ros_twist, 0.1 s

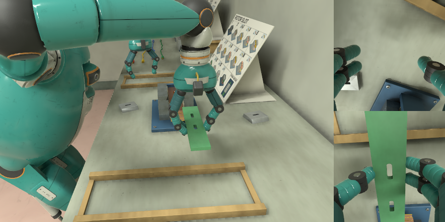R 433 -423 109, 0 0 -100, -99 12 0, 34, tips 0 -26 145, 12 26 147, -12 26 146. L 347 84 93, 0 0 -100, 97 24 0, 72, tips 0 46 145, 12 -44 147, -12 -44 147. Base. Camera 305 -941 401, 11 90 -43, 99 -15 -5

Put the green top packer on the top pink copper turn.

right_twist: {linear: {x: -0.027, y: 0.105, z: 0.014}, angular: {x: 0.00, y: 0.00, z: 0.00}}
right_gripper: {position: 0.020}
right_thumb: {thumb_x: 0.000, thumb_y: 0.000, thumb_z: 0.000}
right_index: {index_x: 0.000, index_y: 0.000, index_z: 0.000}
right_middle: {middle_x: 0.000, middle_y: 0.000, middle_z: 0.000}
left_twist: {linear: {x: 0.000, y: 0.000, z: 0.000}, angular: {x: 0.00, y: 0.00, z: 0.00}}
left_gripper: {position: 0.073}
left_thumb: {thumb_x: 0.000, thumb_y: 0.000, thumb_z: 0.000}
left_index: {index_x: 0.000, index_y: 0.000, index_z: 0.000}
left_middle: {middle_x: 0.000, middle_y: 0.000, middle_z: 0.000}
cmd_vel: {linear: {x: 0.000, y: 0.000}, angular: {z: 0.00}}
